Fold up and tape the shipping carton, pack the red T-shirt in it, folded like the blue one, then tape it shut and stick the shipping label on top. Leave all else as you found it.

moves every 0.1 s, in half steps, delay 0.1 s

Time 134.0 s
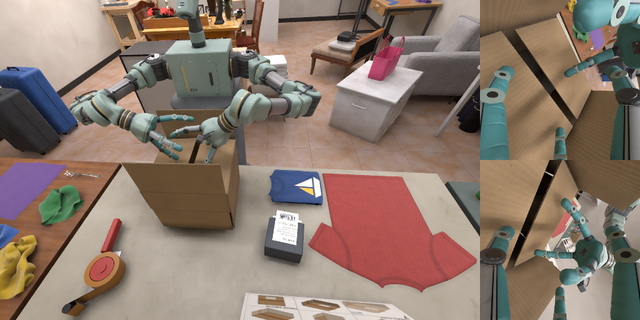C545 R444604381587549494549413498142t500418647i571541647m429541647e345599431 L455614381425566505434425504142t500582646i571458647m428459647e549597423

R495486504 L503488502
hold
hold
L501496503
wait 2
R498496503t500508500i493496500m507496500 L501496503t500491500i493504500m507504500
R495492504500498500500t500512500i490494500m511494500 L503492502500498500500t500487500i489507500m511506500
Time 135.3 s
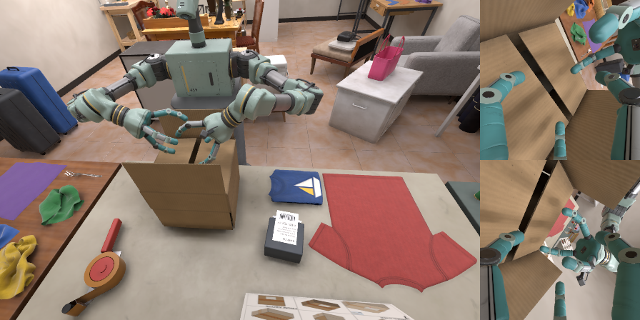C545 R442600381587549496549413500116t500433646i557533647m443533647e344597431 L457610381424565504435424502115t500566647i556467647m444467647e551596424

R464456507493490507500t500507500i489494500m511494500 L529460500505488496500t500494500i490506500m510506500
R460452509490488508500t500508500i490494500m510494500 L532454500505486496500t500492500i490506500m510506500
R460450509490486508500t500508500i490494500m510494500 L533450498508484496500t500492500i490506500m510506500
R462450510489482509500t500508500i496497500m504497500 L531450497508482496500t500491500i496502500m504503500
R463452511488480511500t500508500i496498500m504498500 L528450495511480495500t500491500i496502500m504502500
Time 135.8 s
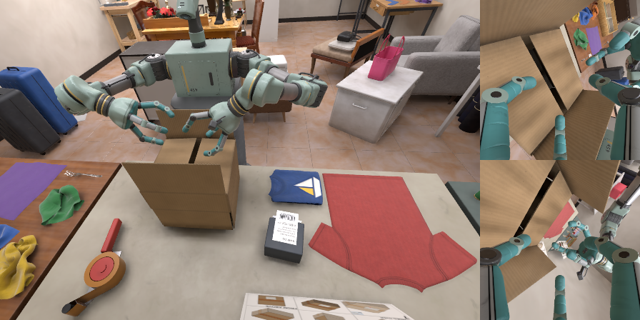C545 R433591382584554500553416511083t500445646i540523647m459523647e342587432 L465600380426567500433426491082t500555647i540477647m460477647e554589426

R472456512485478514500t500509500m503498500 L522454496512476493500t500491500
R478462514483474515500t500502500i496498499m504498499 L516458494513472492500t500498500i495503500m505503500
R486466517480470518500t500511499i484491497m516491497 L513460492514468493500t500490498i484509496m516509496
R488468521478468519500t500501500i499499500m501499500 L511462488516466491500t500497499i497502499m503502499
R489470527477466520500t500511499i491494498m510495498 L508464484516466491500t500497500i504498500m496498500
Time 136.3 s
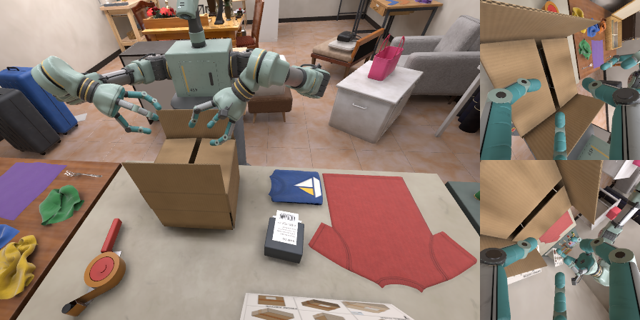C545 R428582385577563508558425531060t500457646i531518645m469518645e345576432 L469592378430571492433431471059t500543646i530483645m470483645e555581427

R490472529477466520500t500500501i507504501m493504501 L508466481516464491500i508495502m492495502
R490474532477466520500 L506466477516464491500t500501501
R494476534478466519500 L504468476517464490500
R496478538479466520500t500498500 L504472473517466490500
R496480538479466520500 L502474472517464490500
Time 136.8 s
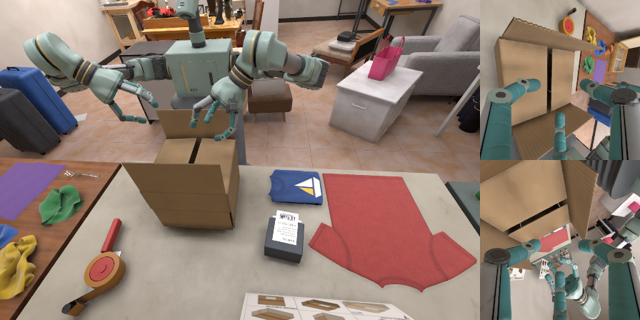C545 R426578390566574514557439555067t500458647i536520646m464521646e348567433 L471586373437576485439440449069t500543647i537479647m463479647e552574427

R499484538477466520500 L500478471516464491500
R499488538477466520500 L499482473516464491500
R503490538477466520500 L497486472516464491500
R503494538478468519500 L496490471516464491500
R505498539480470518500 L495496472516466491500
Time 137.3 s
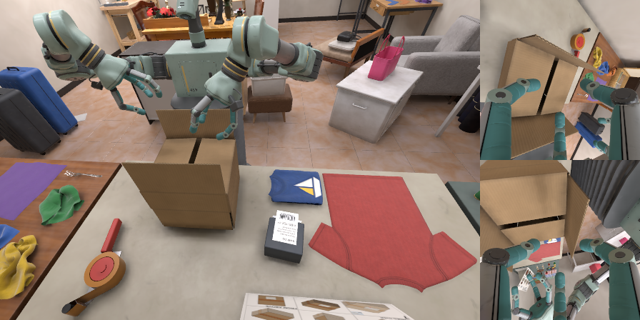C545 R426575399549586515546460579069t500457647i537521646m463521646e352556436 L472582366448583479454453425069t500543647i537479647m463479647e543565424

R506504541480470518500 L494500469516468491500
R508512544480470518500 L493506468516468491500
R509518547480470518500 L492510466516466491500
R509524547482472516500 L492516466516466491500
R509530547480472515500 L493518464514466490500
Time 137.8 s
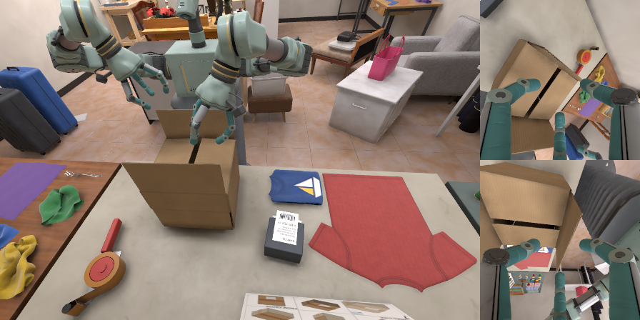C545 R427577407535593511533477591069t500457647i537521646m463521646e353552437 L471583360458588478470464412069t500543647i537479647m463479647e535561422

R511536541480472515500 L492522466514468490500
R511540537482472516500 L490526469513468492500
R511542530483474515500 L491528474513470492500
R511544522485476514500 L492532480512472493500
R510546514488480511500 L491536484509480494500
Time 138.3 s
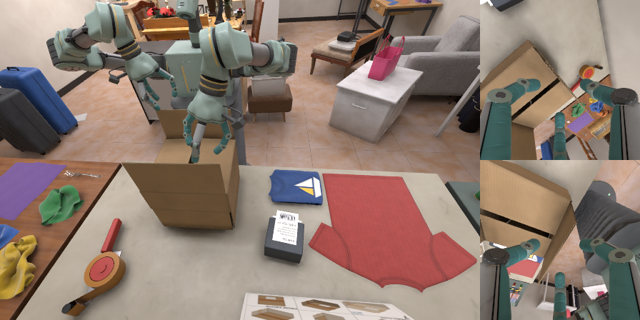C545 R429586415521598503513495599069t500457647i537521646m463521646e353551437 L469589351470593480492477403069t500543647i537479647m463479647e522560418

R510550510493486507500 L490542490505488496500
R511554505 L486548495503494499500
R511556502 L485552497
R509554501 L486550500
R509546501 L488542499
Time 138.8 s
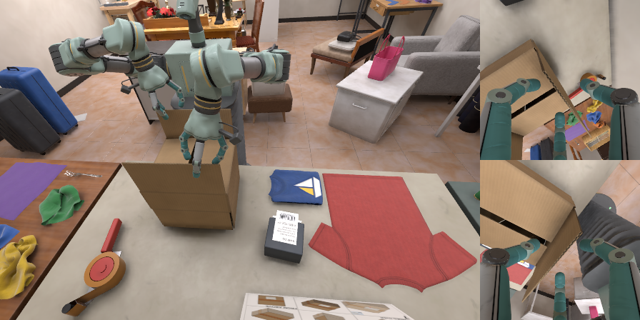C545 R431597416517598500506499600069t500457647i537521646m463521646e354555435 L467598349473594481499480402069t500543647i537479647m463479647e521564416

R506532502 L491530503
R503520502 L495518504
L497508505
hold
R501500503
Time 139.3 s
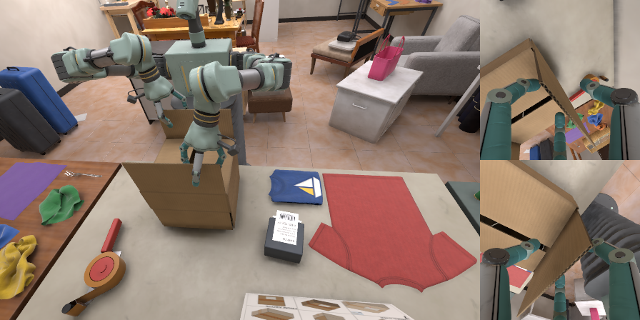C545 R432604416517598500506499600069t500457647i537521646m463521646e354560432 L465605349473594481499480402069t500543647i537479647m463479647e522568415

hold
R501498503
hold
Rt500505500i496498500m504498500 Lt500495500i496503500m504503500
hold
Rt500505500m504498500 Lt500495500i495503500m504503500
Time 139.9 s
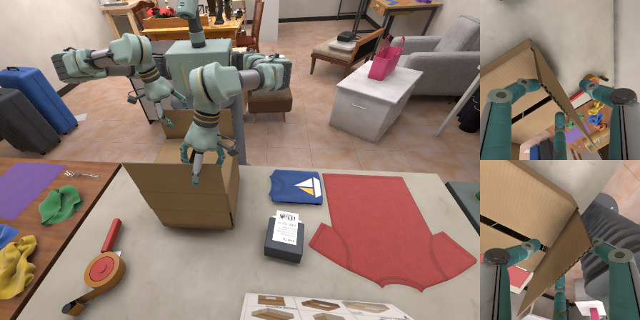C545 R432604416517598500506499600063t500460647i534520646m466520646e354560432 L465605349473594481499480402063t500540647i534480647m466480647e521568415

Rt500505500i496498500m504498500 Lt500495500i495503500m505503500
Rt500505500i496498500m504498500 Lt500495500i495503500m505503500
Rt500505500i496498500m504498500 Lt500495500i495503500m505503500
Rt500505500i496498500m504498500 Lt500495500i495502500m505503500
Rt500505500i497498500m504498500 Lt500495500i495503500m505503500
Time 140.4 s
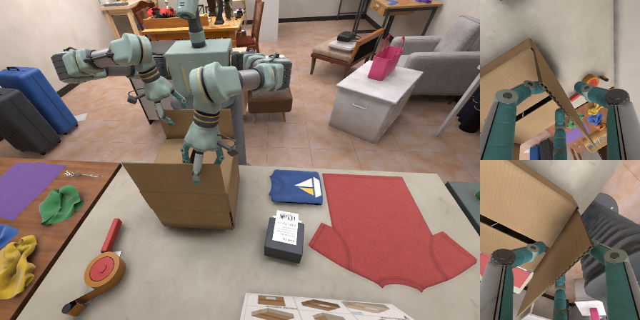C545 R432604416517598500506499600052t500467647i530517646m470517646e354560432 L465605349473594481499480402049t500533647i528484647m472484647e521568415

Rt500505500i497498500m504498500 Lt500495500i495503500m505503500
Rt500505500i497498500m504498500 Lt500495500i495503500m505503500
Rt500505500i497498500m503498500 Lt500495500i495503500m505503500
Rt500505500i497498500m503498500 Lt500495500i495503500m505503500
Rt500505500i497498500m503498500 Lt500495500i495503500m505503500
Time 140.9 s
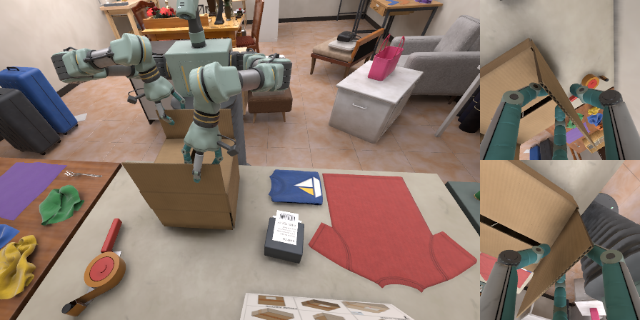C545 R432604416517598500506499600038t500476647i525514646m476514646e354560432 L465605349473594481499480402032t500525647i520488647m480488647e521568415

Rt500505500i497498500m503498500 Lt500495500i495503500m505503500
Rt500505500i497498500m503498500 Lt500495500i495503500m505503500
Rt500505500i497498500m503498500 Lt500495500i495503500m505503500
Rt500505500i497498500m503498500 Lt500495500i495503500m505503500
Rt500505500i497498500m504498500 Lt500495500i495503500m506503500
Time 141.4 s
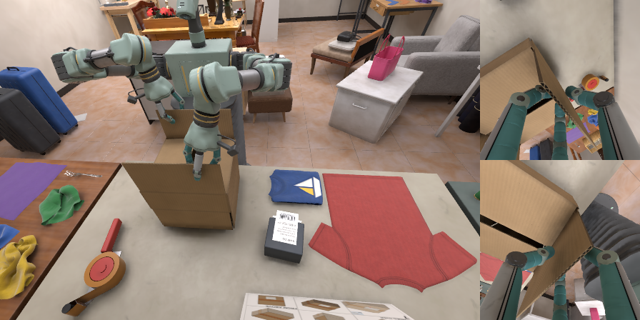C545 R432604416517598500506499600026t500483647i520512646m480512646e354560432 L465605349473594481499480402016t500517647i513492647m486492647e521568415

Rt500505500i497498500m504498500 Lt500495500i494503499m506503499
Rt500505500i497498501m504498501 Lt500495500i494503499m506503499
Rt500505500i496498500m504498500 Lt500495500i495503499m506503499
Rt500505500i496498500m504497500 Lt500499500i500501500m505503500
Rt500505500i495497500m505497500 Lt500498499i499501499m501502499
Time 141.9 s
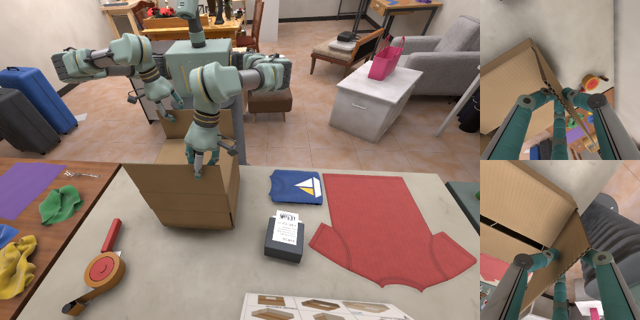C545 R432604416517598500506499600015t500490647i517510647m485509647e354560432 L465605349473594481499480402004t500512648i508495647m493495647e521568415

Rm504497500 Lt500494497i494504496m505504496
Rt500500499i495497499m500500499 Lt500490495i489507493m509506493
Ri494496499 Lt500488494i487508492m511508492
Lm511508492
Ri495496499
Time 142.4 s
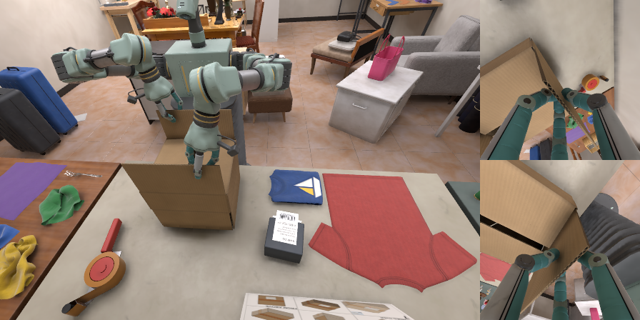C545 R432604416517598500506499600010t500490647i512508647m487508646e354560432 L465605349473594481499480402001t500511647i506495646m494495646e521568415

Ri495496499
Ri495496499
Ri494496499m499500500
Rt500503499i497497498m501499500
Rt500506497i493494495m506496497
Rt500510495i489492492m510494495
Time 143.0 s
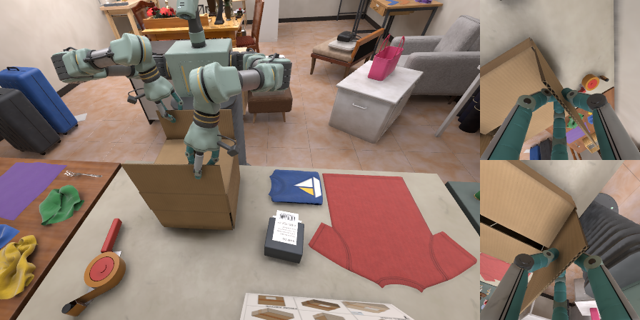C545 R432604416517598500506499600008t500490647i507506648m486508646e354560432 L465605349473594481499480402001t500511647i506495646m494495646e521568415

Rt500511494i488491491m510494494
R501494503i490491493m507495496 L499494504
R499492504 L499492504
R499488504t500511495 L499486504
R499484504 L501484503
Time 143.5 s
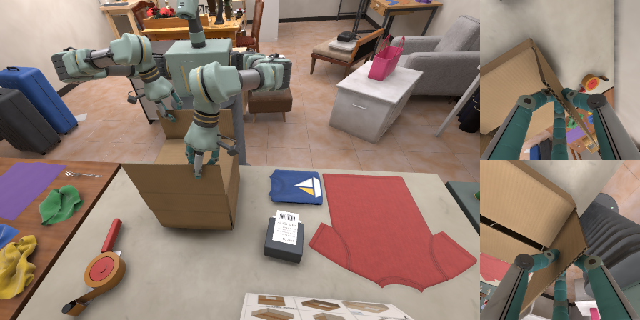C545 R432604416517598500506499600002t500491646i504506646m491506644e354560432 L465605349473594481499480402001t500511647i506495646m494495646e521568415

R501482503 L501482503
R501482503 L501482503
R501484503i492490493 L499484504
R501486503 L499486504
hold
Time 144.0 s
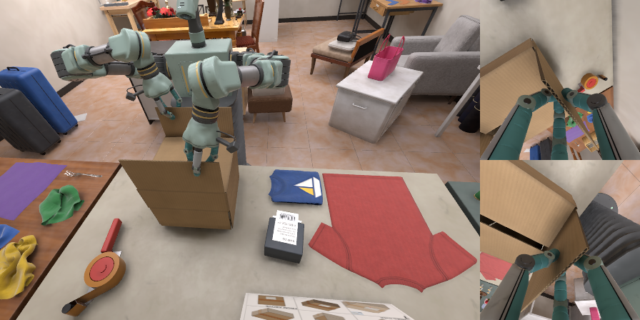C545 R432601416517598500506499600002t500491647i504506646m491506644e354558433 L465602349473594481499480402001t500511647i506495646m494495646e520566415

Rm505494496 L502494504498500499500
hold
hold
L501496503
Rt500511494i493489494m505494497
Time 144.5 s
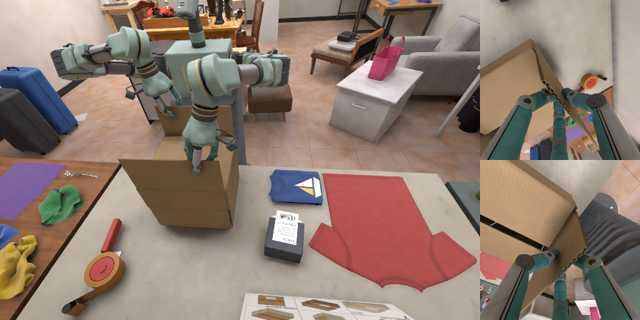C545 R432600416517598500506499600001t500491647i504506646m491506644e355558433 L465601349473594481499480402001t500511647i506495646m494495646e520566415

hold
hold
B500496504
B499486516
B499472533
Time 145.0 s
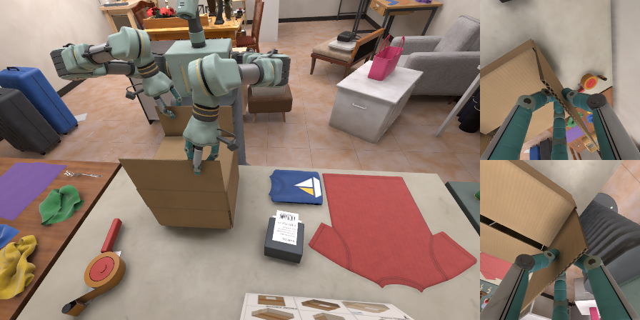C545 R433600416517599500504499600001t500491647i505505646m491506644e354558432 L467601349473594481501480402001t500511647i506495646m494495646e519566417

R489496505498500499500 B499459548
B500450559
B500445564
B500445565
Rm504494497 B500450560
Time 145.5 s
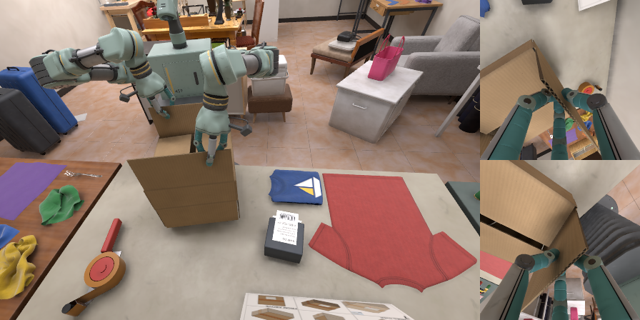C545 R426600416517598503482500598001t500491647i505505646m491506644e347558414 L474601358479594475522480404001t500511647i506495646m494495646e512566435

B500459550
B499471535
B499485517
Rt500512493i494488494m503495497
hold
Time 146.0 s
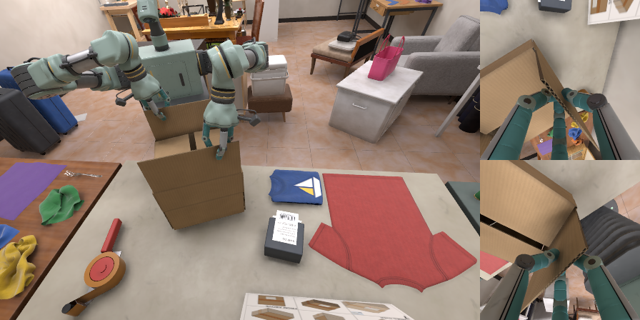C545 R424600415517598505472500596001t500491647i505505646m491506644e346557405 L478601362481594473532480407001t500511647i506495646m494495646e508566444

hold
hold
hold
L495496504
R494496501500498500500 L497496505500498500500
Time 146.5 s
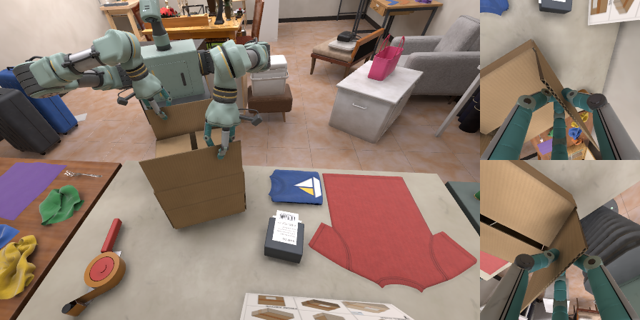C545 R425600415517598505472500596002t500491647i505505646m491506644e346557405 L479601363481594473532480407001t500511647i506495646m494495646e508566444

R496496499 L501498506
R495496497500496500500 L503498507500496500500
R492498494500494500500 L503498507498494499500
R487498491500492500500m502495498 L500498507498492499500
R483498489500490500500 L499496509500490500500
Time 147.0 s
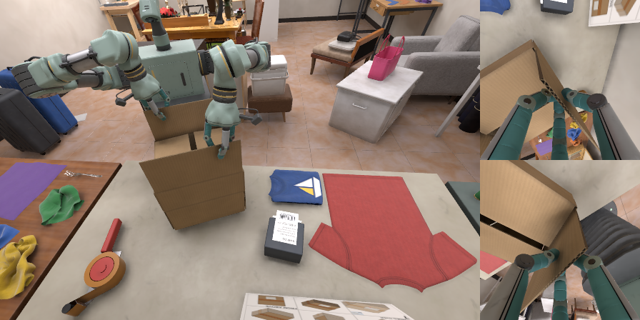C545 R423600413516598506468499595002t500491647i505505646m491506644e344558405 L479601363482594472535480409001t500511647i506495646m494495646e509566444

R482496488500490500500 L499496509500490500500
R482496488500488500500 L500496510500488500500
R481496485500488500500 L499496512500488500500
R478496483500486500500 L499496512500486500500
R476498479500486500500 L499496512500484500500
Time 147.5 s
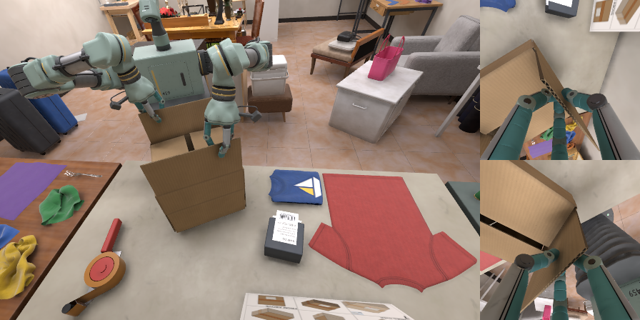C545 R419600410516598507460499592002t500491647i505505646m491506644e341558406 L479601365484594471543480412001t500511647i506495646m494495646e510566446

R475498476500484500500 L501498513498484499500
R474498475500482500500 L501498513498482499500
R475496473498482499500 L500498514500482500500
R475498473498482499500 L500496514500482500500
R474498470500482500500 L499496516500482500500
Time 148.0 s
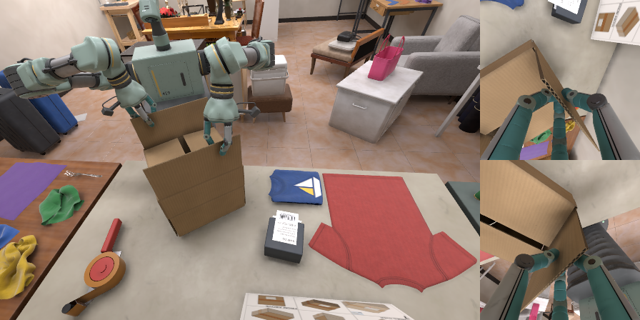C545 R414600404515598509449500586002t500491647i505505646m491506644e336558406 L479601367488594469554480418001t500511647i506495646m494495646e512566447

R475498469500480500500 L499496516500480500500
R475496469499480502500 L498496518500480500500
R476496467499478502500 L498496518500478500500
R478496465500478500500t500513493i495489495m501495499 L498496518500478500500
R479496464500478500500 L498496518498478499500
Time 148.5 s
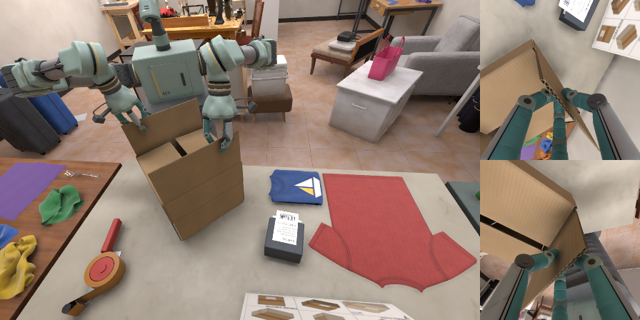C545 R409600397513598512436499577002t500491647i505505646m491506644e334558407 L479601370493594468566480428001t500511647i506495646m494495646e514565449

R480496462498480499500 L496496517498480499500
R480496462498480499500 L496496517500480500500
R481496463500478500500 L496496517500478500500
R483496464499478502500t500511494i490492492m508495495 L496498519500478500500
R486496464499478502500 L495498518500478500500
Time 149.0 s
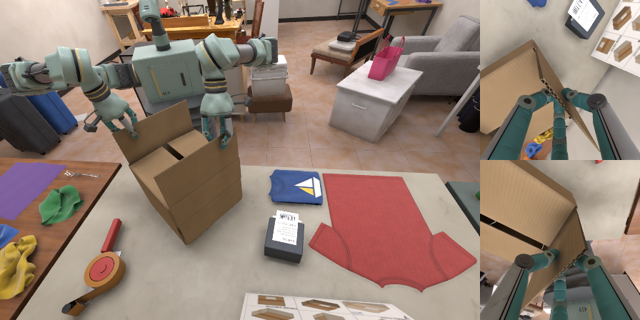C545 R405600389512598513426500567002t500491647i505505646m491506645e333557408 L478601372498594467576480438001t500511647i506495646m494495646e515564450

R489496463499480502500 L495498518500478500500
R489498463500480500500 L495498518500480500500
R490498464498480499500 L492498519500480500500
R489498466498480499500 L493498517500480500500
R491496467500480500500 L493496517500480500500
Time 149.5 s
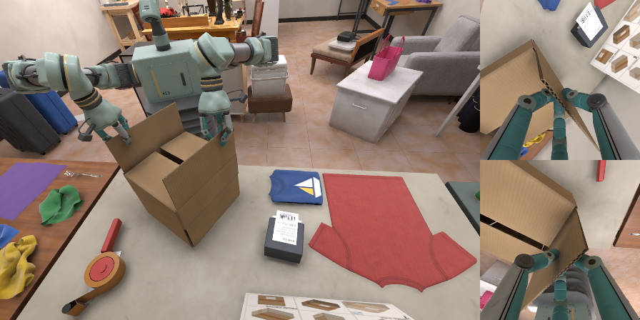C545 R403600381509598515416500555001t500491647i504506645m492506644e336556407 L477601376503594467584480450001t500511647i506495646m494495646e515564450

R493496468500482500500i491491494m506495496 L493496517500482500500
R494496469500482500500 L493496517500482500500
R496496471499484502500 L494496515498484499500
R496496473497484501500 L493496514498484499500
R497498476497486501500 L493496514500486500500
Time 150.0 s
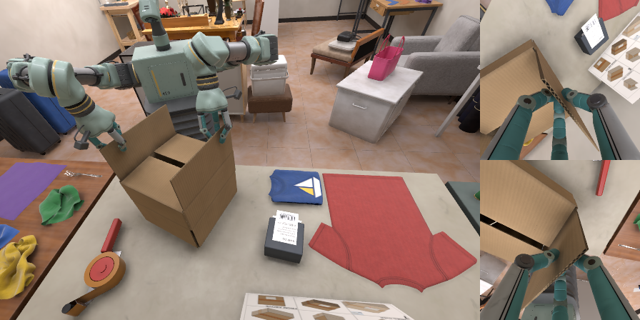C545 R401600373507598516409500542001t500491647i504506646m492506644e342554407 L476601379508594468591480463001t500511647i506495646m494495646e515562450

R496498478500486500500 L494496513500486500500
R497498479500488500500 L494496513501488498500
R499498480500488500500 L495498511501488498500
R500498483500490500500 L495498511500488500500
R500498486500490500500i492490493m506494496 L494498508500490500500
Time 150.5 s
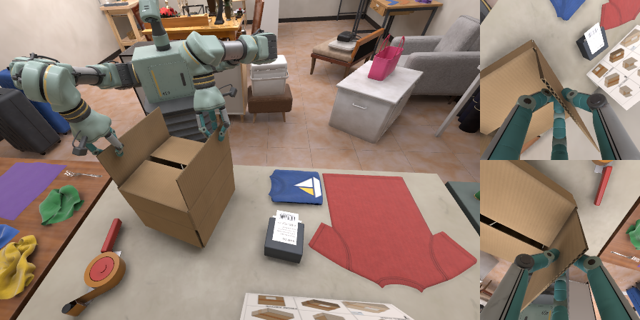C545 R401600368506598516406500534001t500491647i504506646m492506644e346554407 L475601381511594469594480471001t500511647i506495646m494495646e514561450

R501500491500492500500 L494498508500492500500
R500502493 L495500507
R499504497500496500500 L498504506500496500500
R498506499 L498508506
R499508502 L499510504
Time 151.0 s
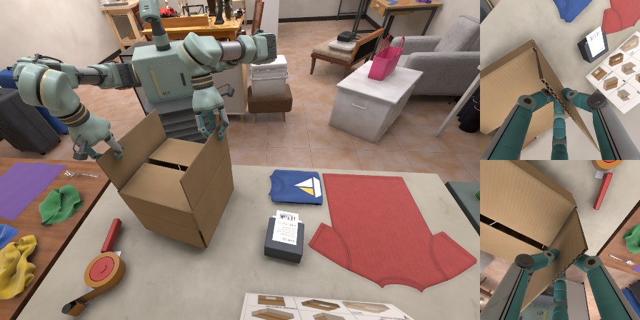C545 R401601365505598517404500529001t500491647i504505646m492506644e349554406 L474602381512594470595480476001t500511647i506495646m494495646e513561450

R501510503 L499510504
R499510504 L501510503
R499510504 L501508503
R499508504 L501506503
L499504502
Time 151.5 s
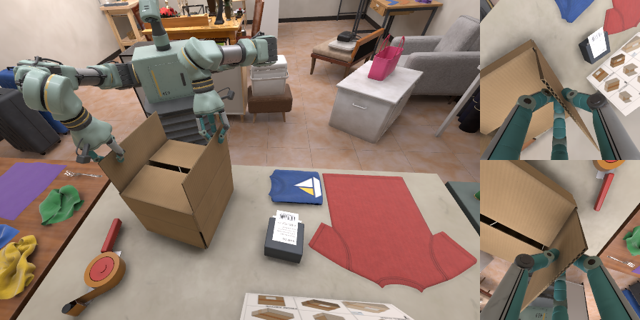C545 R401604365505598517404500529001t500491647i504505646m492506644e349556405 L474604382512595470595480476001t500511647i506495646m494495646e514563450

hold
hold
R499498504 L499498504
hold
hold
hold
Ri492489493m505494496
hold
hold
R501498506
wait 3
R501494506 L501494503
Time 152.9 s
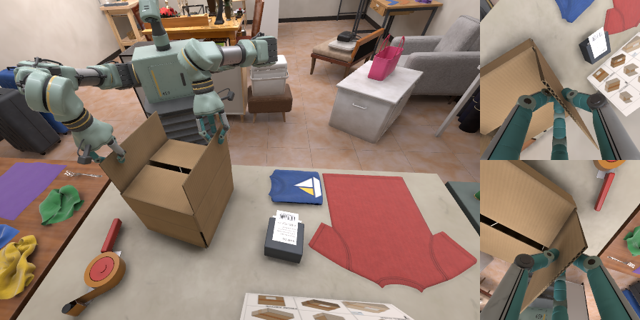C545 R401604365505598517404500529001t500491647i504505646m492505644e348556405 L474605382512595470595480476001t500511647i506496646m494495646e514564449

R501490506 L501490503
R502488504 L501486503
R502488504m504495497 L502486504
R507488505 L507488505
R512490508 L513490506
R518490510 L519490508
